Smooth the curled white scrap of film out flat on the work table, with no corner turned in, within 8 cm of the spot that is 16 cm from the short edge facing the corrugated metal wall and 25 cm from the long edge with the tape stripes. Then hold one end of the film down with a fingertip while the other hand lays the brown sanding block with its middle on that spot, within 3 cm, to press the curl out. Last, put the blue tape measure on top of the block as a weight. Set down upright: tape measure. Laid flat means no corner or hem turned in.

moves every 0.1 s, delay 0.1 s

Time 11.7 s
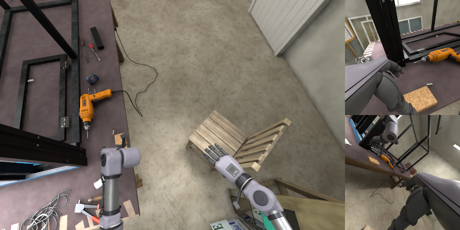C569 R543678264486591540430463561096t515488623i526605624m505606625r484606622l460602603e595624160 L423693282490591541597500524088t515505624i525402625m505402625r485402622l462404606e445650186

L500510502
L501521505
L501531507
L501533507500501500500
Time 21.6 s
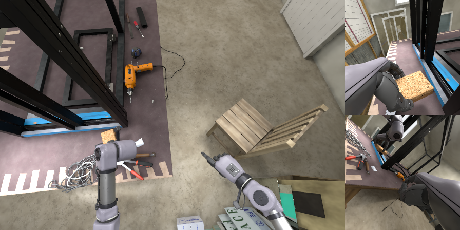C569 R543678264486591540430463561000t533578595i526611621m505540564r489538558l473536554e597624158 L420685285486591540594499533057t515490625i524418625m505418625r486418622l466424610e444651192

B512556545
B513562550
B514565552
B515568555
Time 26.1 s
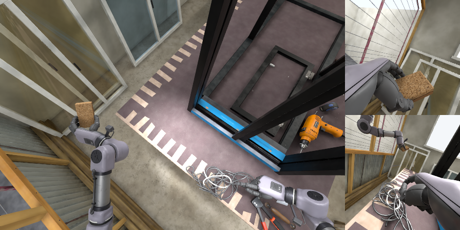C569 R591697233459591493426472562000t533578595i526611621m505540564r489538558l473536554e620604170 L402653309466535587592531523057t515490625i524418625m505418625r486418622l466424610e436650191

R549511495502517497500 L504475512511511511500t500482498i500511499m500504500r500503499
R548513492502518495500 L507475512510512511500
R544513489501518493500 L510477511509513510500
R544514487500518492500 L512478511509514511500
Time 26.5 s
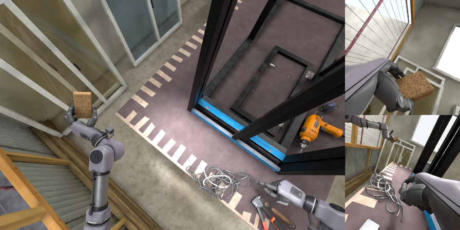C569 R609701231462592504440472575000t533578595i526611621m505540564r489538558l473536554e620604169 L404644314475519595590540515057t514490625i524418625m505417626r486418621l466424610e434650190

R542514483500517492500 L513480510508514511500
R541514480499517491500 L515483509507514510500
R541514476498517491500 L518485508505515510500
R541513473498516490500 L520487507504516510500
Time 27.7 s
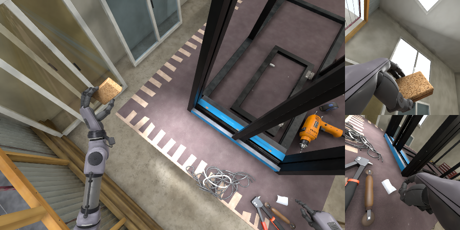C569 R653713203499600509487491599000t533578595i526611621m505540564r489538558l473536554e614604161 L432633322539513591559572464057t514490624i524418625m505417626r486418621l466424610e426649188

L526514496493516509500
L524515495493516508500
L523516493493516508500
L522517491493515509500t503482498i500511499r499502500
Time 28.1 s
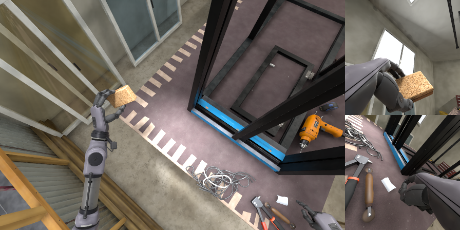C569 R654713203499600509487491599000t533578595i526611621m505540564r489538558l473536554e614604161 L443640320556527579541574446057t515490624i524418625m505417626r486418621l466424610e423648188

L519518489492515509500
L515520489490514509500
L510522488489513509500
L507523487488512509500
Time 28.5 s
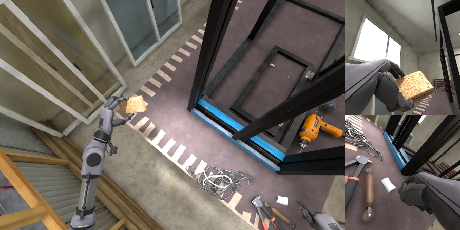C569 R654713203499600509487491599000t533578595i526611621m505540564r489538558l473536554e614604161 L451648315565544562519570431057t516490625i524418625m505418626r486418622l466424610e421648188

L504523486487510509500
L501524485486509509500
L499525485485508509500
L496526484484507509500
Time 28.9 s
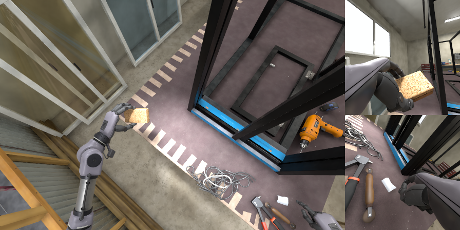C569 R654713203499600509487491599000t533578595i526611621m505540564r489538558l473536554e614604161 L452657309567559545502559419057t516490625i524418625m505418626r486418622l466424610e419647187

L493525484484506509500
L491524483484505510500
L488523483484503510500
L487522483484502510500
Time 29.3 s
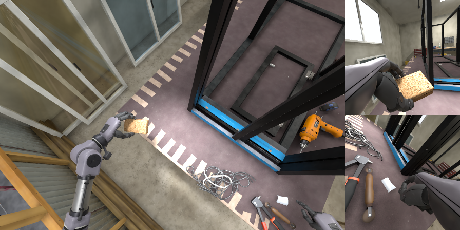C569 R654713203499600509487491599000t533578595i526611621m505540564r489538558l473536554e614604161 L450669301561576524488539409057t516490625i524418625m505418626r486418622l466424610e416646187

L485521482484501510500t500482498i500511499r499502500
L483519482485500510500
L483517483486500509500
L486513486488499508500
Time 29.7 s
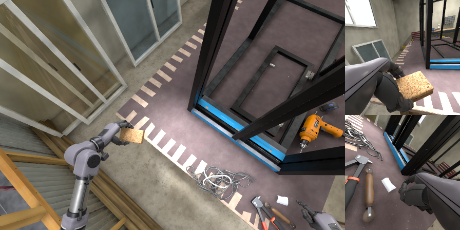C569 R654713203499600509487491599000t533578595i526611621m505540564r489538558l473536554e614604161 L443678293550587505483515403057t515490624i524418625m505418626r486417622l466424610e414645186

L490509490491499506500
L493505494494499504500
hold
hold
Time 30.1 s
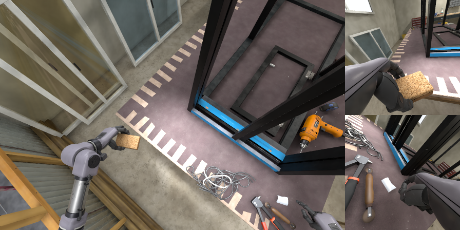C569 R654713203499600509487491599000t533578595i526611621m505540564r489538558l473536554e614604161 L438682288542591493483500401057t515490624i524418625m505417626r486417622l466424610e413645187

L500500500
hold
R498501500
R491504499499501501500
R482507498499502502500
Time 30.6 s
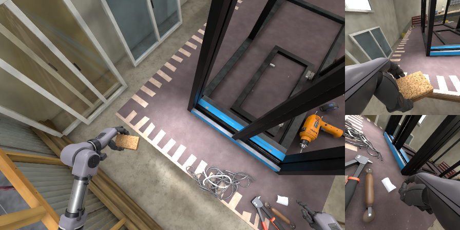C569 R653713203499600509487491599000t533578595i526611621m505540564r489538558l473536554e614604161 L438683288542591493483500401057t515490624i524418625m505417626r486417622l466424610e413645187

R476510498500503502500
R474512498500503502500 Lt502482498i500511499m500505499r499503499
R481513498
R489513499
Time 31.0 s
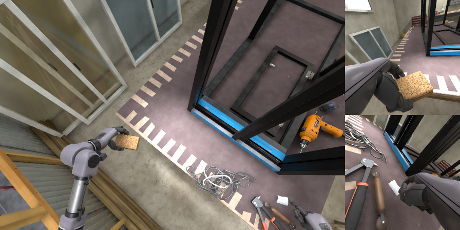C569 R645717202497600508491492599000t533578595i526611621m505540564r489538558l473536554e611605157 L438683288541591493483500401057t515490624i524418625m505417626r486417622l466424610e413645187

R497509500 Lt502482498i500511499r499502500
hold
R500500500
hold
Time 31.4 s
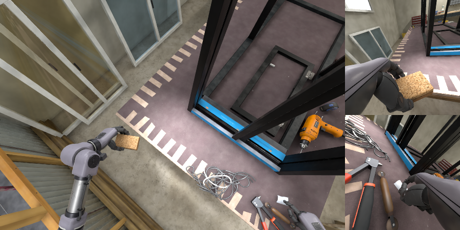C569 R642721202497600508491492599000t533578595i526611621m505540564r489538558l473536554e608609157 L438682288541591493483500401057t515490625i524418625m505418625r486418621l466424610e413645187

hold
R504493506
R507487512
R508484515
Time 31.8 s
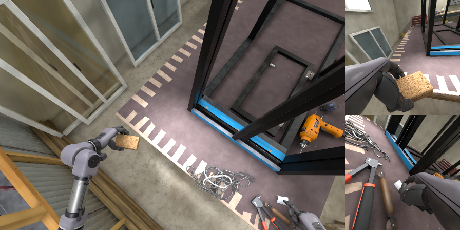C569 R643719203497600508491492599000t533578595i526611621m505540564r489538558l473536554e611606157 L438682288541591493483500401057t515490625i524418625m505418625r486418621l466424610e413645187

R506487512
R503492507
hold
hold
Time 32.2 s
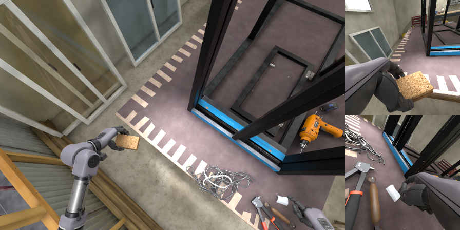C569 R645714207497600508491492599000t533578595i526611621m505540564r489538558l473536554e614601158 L438683288542591493483500401057t515490625i524418625m505418625r486418621l466424610e412645187

hold
R495505492
R492510484
R491515483501500500500
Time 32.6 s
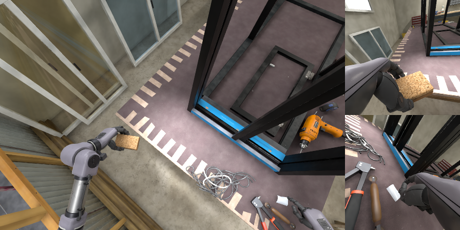C569 R643716204497600508491492599000t533578595i526611621m505540564r489538558l473536554e612603157 L438683288542591493483500401057t515490625i524418625m505418625r486418621l466424610e412645186

R494516489
R498511496
hold
hold
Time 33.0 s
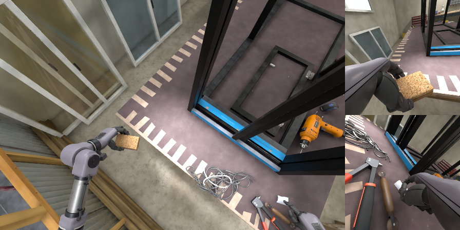C569 R642721202497600509491491599000t533578595i526611621m505540564r489538558l473536554e608609157 L438682288541591493483500401057t515490625i524418625m505418625r486418621l466424610e413645186

hold
R500504500
R500509500
R500513500499499501500
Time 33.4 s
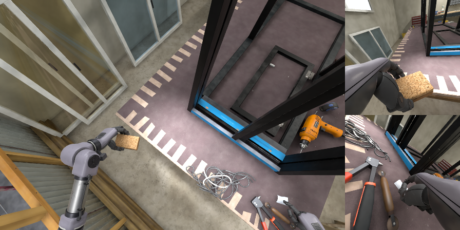C569 R642722202497600509491491599000t533578595i526611621m505540564r489538558l473536554e607611158 L438683288542591493483500401057t515490625i524418625m505418625r486418621l466424610e413645187

R500512500
R500507500
Lt500482498i500511499r499502500
Li500511499r499502500
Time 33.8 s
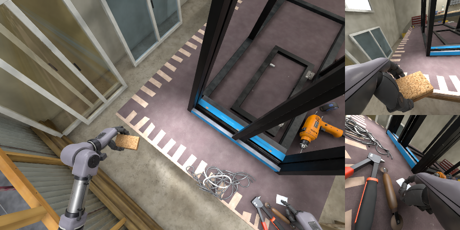C569 R642725201496600508490492599000t533578595i527611621m505540564r489538558l473536554e605616160 L438682288541591493483500401057t515490625i524418625m505418625r486418621l466424610e413645186

Ri500499500 Li500511499r499502500
Lt501482498i500511499r499502500
Li500511499r499502500
Lt502482498i500511499r499502500
R500501500 Li500511499r499502500
Li500511499r499502500
Li500511499r499502500
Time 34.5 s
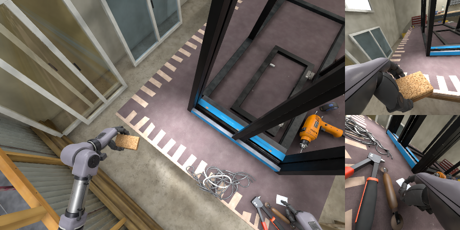C569 R642726201496600508490492599000t533578595i526610621m505540564r489538558l473536554e605616160 L438683288542591493483500401057t515490624i524418625m505418625r486417621l466424610e413645187

R500501500 Li500511499r499502500
Li500511499r499502500
Li500511499r499502500
Li500511499r499502500
Ri500500501 Li500511499r499502500
R500501501 Li500511499r499502500
R499501504 Li500511499r499502500
R498501508i500501500 Li500511499r499502500
R497501510499499499500 Li500511499r499502500
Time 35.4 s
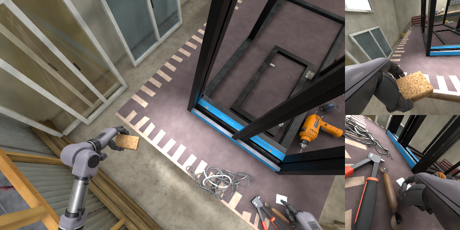C569 R642726202496600508490491599000t533578595i527611622m505540564r489538558l473536554e605616161 L438683288542591493483500401057t515490624i524418625m505418625r486417621l466424610e412645187

R497500511 Li500511499r499502500
R498500510i500499500 Li500511499r499502500
R498500510499499500500 Li500511499r499502500
R497500510i500498500 Li500511499r499502500
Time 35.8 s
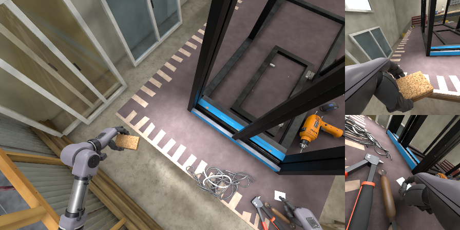C569 R641725206496600508489492599000t533578595i527612621m505540564r489538558l473536554e606615161 L438683288542591493483500401057t515490624i524418625m505418625r486417621l466424610e413645187

R497500510i500497500 Lt502482498i500511499r499502500
R497501510 Li500511499r499502500
R498501510499499499500 Li500511499r499502500
R497500510 Li500511499r499502500
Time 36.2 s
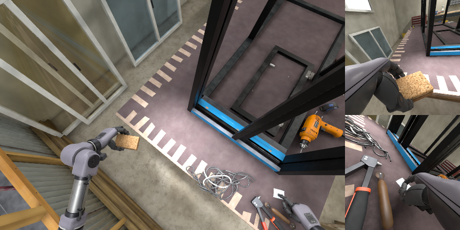C569 R640725210496600507488492599000t533578595i526609621m505540564r489538558l473536554e607615162 L438683288542591493483500401057t515490624i524418625m505418625r486417621l466424610e412645187

R496500510 Li500511499r499502500
R496501509499500500500 Li500511499r499502500
R497501509 Li500511499r499502500
R497501509499499500500i500498501 Li500511499r499502500
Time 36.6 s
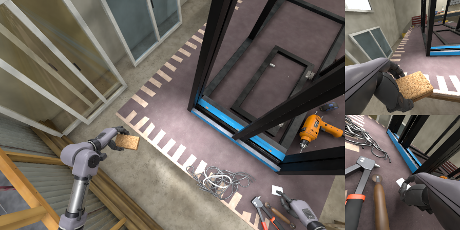C569 R639725214497600506487493599000t533578595i526609621m505540564r489538558l473536554e607615162 L438683288542591493483500401057t515490624i524418625m505418625r486417622l466424610e412645187

R496500510 Li500511499r499502500
R496500510i500499501 Li500511499r499502500
R495501509499500499500 Li500511499r499502500
R496501509i500502500 Li500511499r499502500
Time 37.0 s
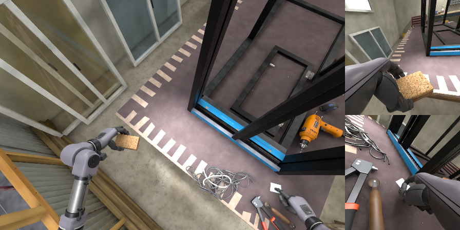C569 R638725217497600506486493599000t533578595i526607622m505540564r489538558l473536554e607615163 L438683288542591493483500401057t515490624i524418625m505418625r486417622l466424610e412645187

R495501509i500503500 Li500511499r499502500
R495501510498499500500i500503499 Li500511499r499502500
R495501509i500502499 Li500511499r499502500
R495501509i500502499 Li500511499r499502500
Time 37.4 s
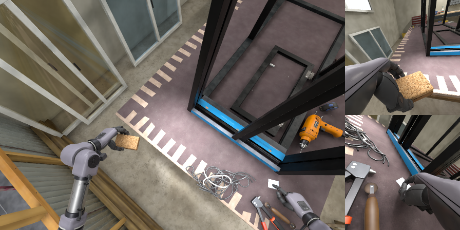C569 R636725221497600505486494599000t533578595i526611622m505540564r489538558l473536554e608615163 L438683288542591493483500401057t515490624i524418625m505418625r486417622l466424610e413645187

R495501508i500501500 Li500511499r499502500
R494500509 Li500511499r499502500
R494500509i500498501 Li500511499r499502500
R494500508 Li500511499r499502500
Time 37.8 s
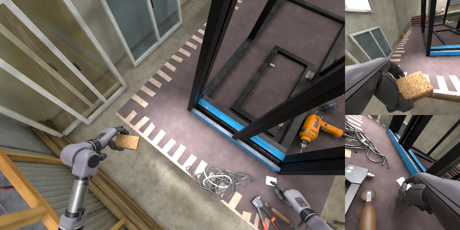C569 R634725225497600505485495599000t533578595i527612621m505540564r489538558l473536554e608616164 L438683288542591493483500401057t515490624i524418625m505418625r486417622l466424610e412645187

R494501507499499500500i500499500 Li500511499r499502500
R494501507i500499500 Li500511499r499502500
R494501508 Li500511499r499502500
R493501508i500499500 Li500511499r499502500
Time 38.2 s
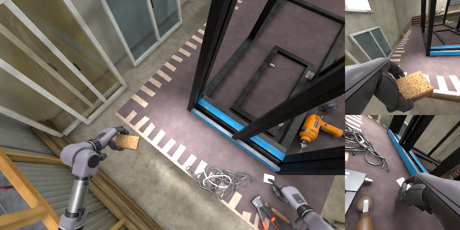C569 R632725228497600504485495599000t533578595i527611621m505540564r489538558l473536554e608616164 L438683288542591493483500401057t515490624i524418625m505418625r486417622l466424610e412645187

R493501507499500500500 Li500511499r499502500
R492501507 Li500511499r499502500
R493501507 Li500511499r499502500
R492501507499499500500 Li500511499r499502500
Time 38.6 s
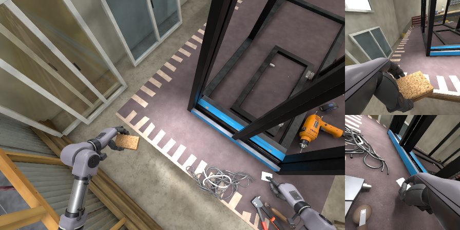C569 R629725231497600504485496599000t533578595i526610621m505540564r489538558l473536554e607617164 L438683288542591493483500401057t515490624i524418625m505418625r486417622l466424610e412645187

R492501507i500499501 Li500511499r499502500
R492501507 Li500511499r499502500
R492501507 Li500511499r499502500
R492501506 Li500511499r499502500
